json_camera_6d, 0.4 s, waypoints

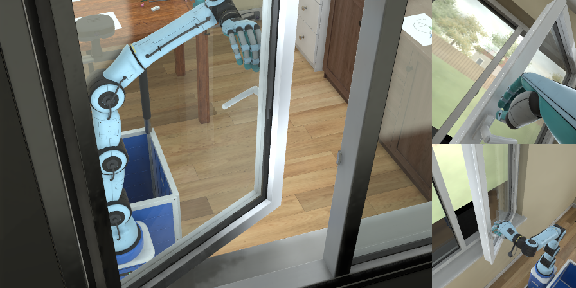R 113 -218 1656, 25 96 -14, 20 -19 -96, 5, tips 18 44 148, 25 67 149, 5 67 149, -15 68 145, -33 70 130. Camera 2386, -1 -77 -64
{"arm": {"position": [0.113, -0.218, 1.656], "rotation": [0.947, -0.209, 0.244, 0.204, -0.193, -0.960], "gripper": 0.005, "thumb": [0.018, 0.044, 0.148], "index": [0.025, 0.067, 0.149], "middle": [0.005, 0.067, 0.149], "ring": [-0.015, 0.068, 0.145], "little": [-0.033, 0.070, 0.130]}}

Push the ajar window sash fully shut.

{"arm": {"position": [0.163, -0.181, 1.612], "rotation": [0.947, -0.211, 0.244, 0.203, -0.197, -0.959], "gripper": 0.005, "thumb": [0.018, 0.044, 0.148], "index": [0.025, 0.067, 0.149], "middle": [0.005, 0.067, 0.149], "ring": [-0.015, 0.068, 0.145], "little": [-0.033, 0.070, 0.130]}}
